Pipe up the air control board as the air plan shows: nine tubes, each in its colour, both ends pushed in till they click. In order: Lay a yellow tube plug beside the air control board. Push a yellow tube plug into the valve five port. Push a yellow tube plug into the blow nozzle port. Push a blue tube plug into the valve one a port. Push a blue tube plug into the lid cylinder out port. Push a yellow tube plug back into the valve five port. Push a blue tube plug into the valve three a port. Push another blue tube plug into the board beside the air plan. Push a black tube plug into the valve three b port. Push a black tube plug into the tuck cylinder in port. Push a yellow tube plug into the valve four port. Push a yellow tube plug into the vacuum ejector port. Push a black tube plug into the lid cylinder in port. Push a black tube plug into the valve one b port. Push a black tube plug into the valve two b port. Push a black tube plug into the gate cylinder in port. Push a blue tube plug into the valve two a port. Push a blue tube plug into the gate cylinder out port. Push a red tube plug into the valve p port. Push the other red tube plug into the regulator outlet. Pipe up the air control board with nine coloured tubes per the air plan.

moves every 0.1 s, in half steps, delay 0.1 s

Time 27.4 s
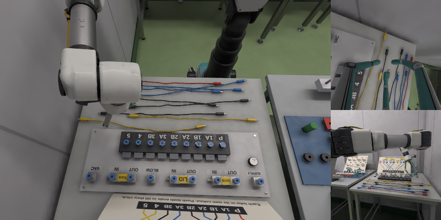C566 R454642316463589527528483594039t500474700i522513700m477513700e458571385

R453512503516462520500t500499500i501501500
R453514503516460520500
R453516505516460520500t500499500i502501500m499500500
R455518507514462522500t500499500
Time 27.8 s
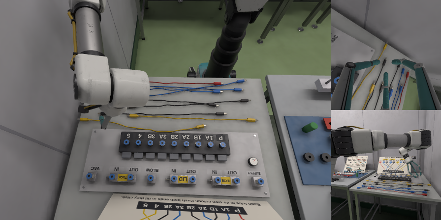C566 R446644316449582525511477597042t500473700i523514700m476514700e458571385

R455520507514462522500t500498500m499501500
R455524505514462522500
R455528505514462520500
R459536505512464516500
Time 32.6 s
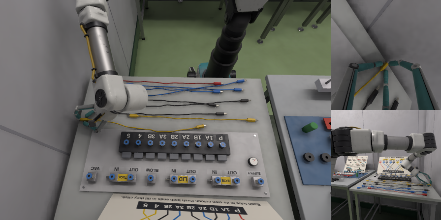C566 R422664316423564507476461589023t500482699i515509699m484509699e455577391

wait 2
R502500502
R502502502t500502500i498499500m501499500
R502504502t500505500i496498500m503498500
R502506502
Ri497498500m503498500
Rt500501499i497498499m502497499
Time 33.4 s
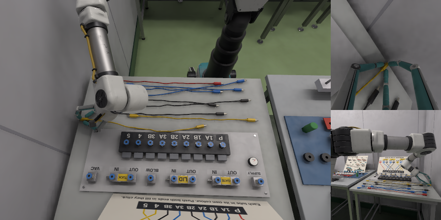C566 R422664316423564507476462589015t500487699i512507699m487509699e455577390

Rt500502499i496498498m504496498
Rt500504499i496497498m505495498
Rt500503500
hold
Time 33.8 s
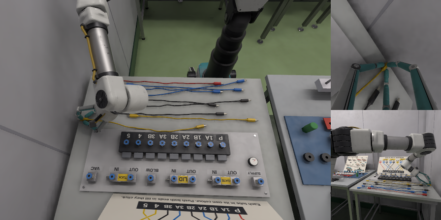C566 R422665316423564507476462589010t500489698i507504697m488509699e455577390

R502500504
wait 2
R502498504
R502494504
R502490504
R504486502
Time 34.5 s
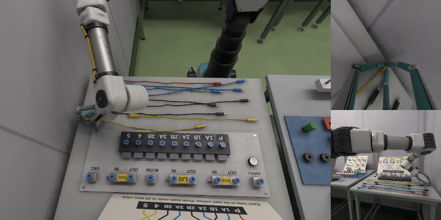C566 R422664316423564507476461589010t500488699i507503697m489508699e455577391

R510480503i500501501m502495499
R514476502
R516476502
R516480502
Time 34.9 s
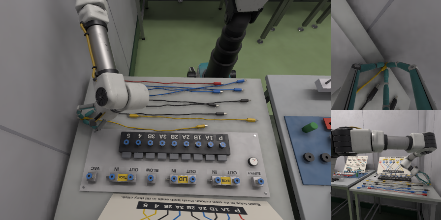C566 R424661316423564507476461589010t500488699i507504698m488508699e454577391

hold
hold
hold
hold
R506490501498502498500
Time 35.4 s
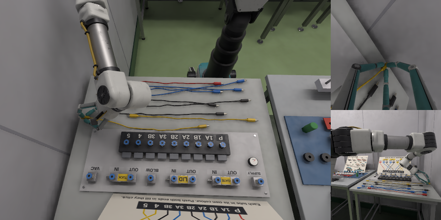C566 R425660316423564507476461589010t500488699i507504698m488508699e454576391

R508486501495504493500
R512478501491508487500
R514476502488510482500
R518472500486512478500
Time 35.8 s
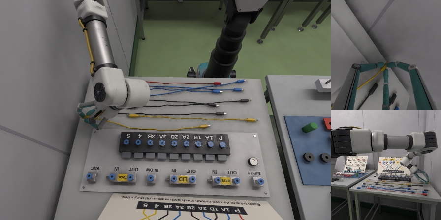C566 R426659316426567507477465591010t500488699i507504698m488508699e454576392

R520472498484514478500
R520472498485514476500
R518472498485514476500
R518472498485514476500
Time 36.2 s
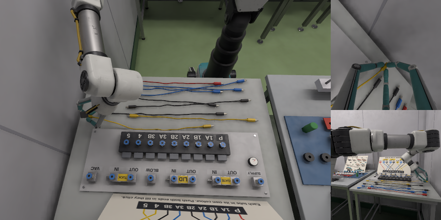C566 R430655316438578506481477595010t500488699i507504698m488508699e452574397

R518474498485514476500
R518478498483514476500
R518480498483514476500
R518482498483514476500
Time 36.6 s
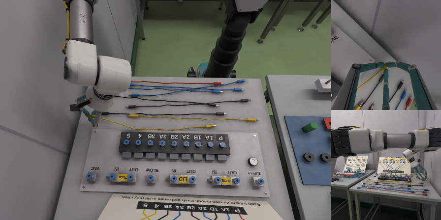C566 R434652315450586503486489598010t500488699i507504698m488508699e451574401

R518482498485514476500
R518482498485512474500
R518482498485514474500
R518482498483514476500
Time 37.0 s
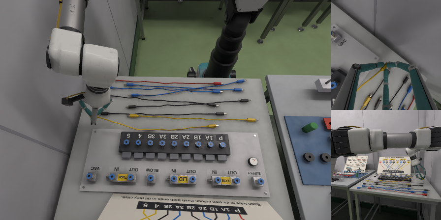C566 R437650314461592499492498600010t500488699i507504698m488507699e450574404

R521484496483514476500
R518486498483514476500
R518486498483514476500
R518488498485514476500
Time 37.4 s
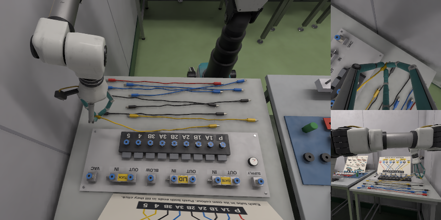C566 R440648313474596493501508600010t500488699i507504698m488507699e448574408

R518488498485512476500
R519488496485512474500
R519488496483514474500
R519490496483514474500
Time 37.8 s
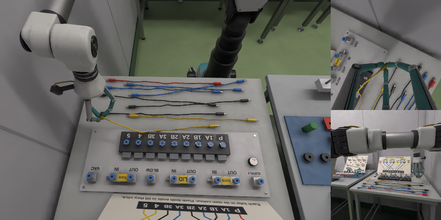C566 R444647311489598485511517598010t500488699i507504698m488507699e447574414

R521490496483514476500
R521492496483514476500t500504499i499499500m504495499
R523492495483514476500
R523494495485514476500
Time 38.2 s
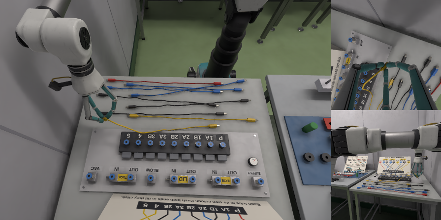C566 R448646310501597476522524595009t500488699i506504698m488507699e446575419

R525496495485514476500
R525496493485512476500t500503499i501501500m503496499
R525494493483514474500t500502499i502501500m502497499
R525496489483514476500t500496501i505502501m499502501
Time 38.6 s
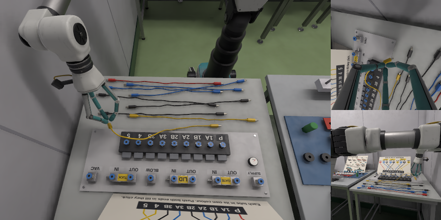C566 R453645308512594467533528590005t500491698i507504698m491504698e446576423

R528498485483514476500t500496501
R497496506504496504500m499502501
R489496511509492513500
hold
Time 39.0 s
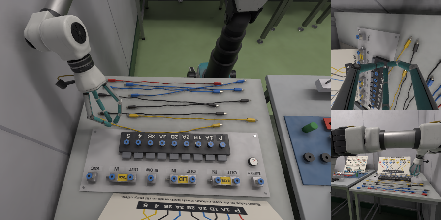C566 R454645307516592463537529588012t500487699i511506699m490506700e446576425

hold
hold
R502496504504498504500t500496500i504503500m496502500
R502496504509496509500t500494500i505503500m494503500
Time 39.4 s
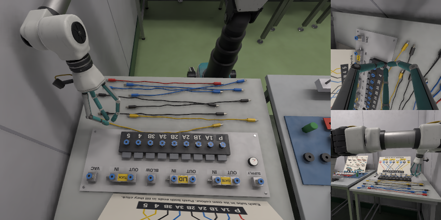C566 R453645308513593466534528590014t500486699i512506699m489507700e446576424

R502496504514494516500
R499496506520492522500
R499498506523490527500
R497498506527490529500
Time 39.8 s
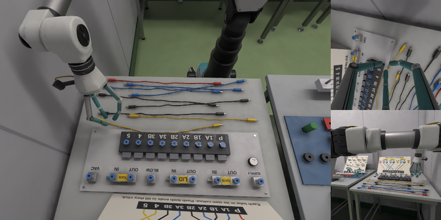C566 R452645309505596474528524593024t500482699i516509699m484509700e446575420

R497502506529490531500
R497502506529490531500
R495506506528488533500
R495506507527488531500
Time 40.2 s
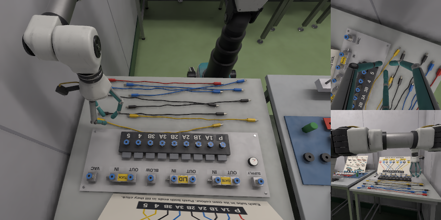C566 R450646310490599489519513597024t500481699i516509699m484509700e448574410

R495510506527488531500
R495510506527490531500
R495512506529490531500
R495514506528490533500
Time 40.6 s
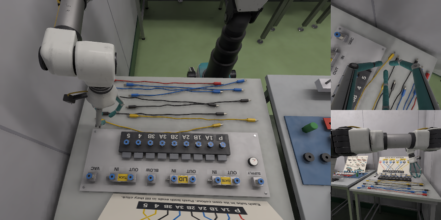C566 R448648312472596503512500599024t500481699i516509699m484509700e451574401

R495514506528488533500
R493516505529488531500e527498439
R493518505529488531500e527498443
R493520505527488531500
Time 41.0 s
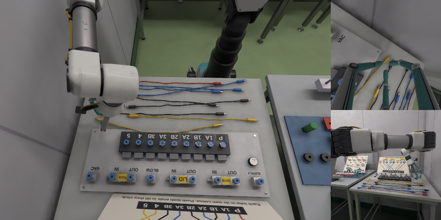C566 R445651313453586517506484598024t500481699i516509699m484509700e456574388

R493526505527488531500
R492530503527490531500
R493534505525490529500
R494536503523490527500
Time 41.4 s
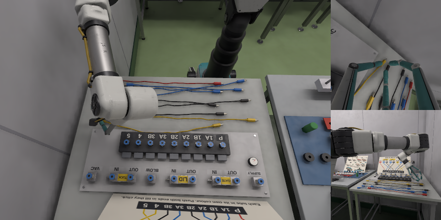C566 R443655314439575525504471596024t500481699i516509699m484509700e460575381

R496532504518492520500
R496524504512494516500
hold
R500504502504498504500
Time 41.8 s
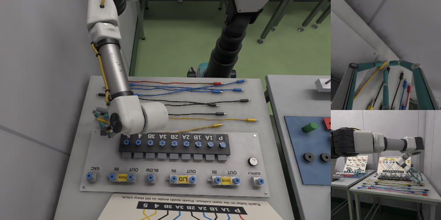C566 R441660314429564529504462592024t500481699i516509699m484509700e465578373

R502498502
hold
hold
R500502504
R498506504
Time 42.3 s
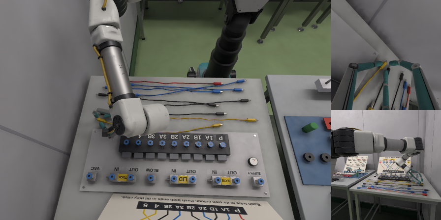C566 R441660314428563530503461592024t500481699i516509699m484509700e465578373

R495512506
R493512505
R495510506
R498508504
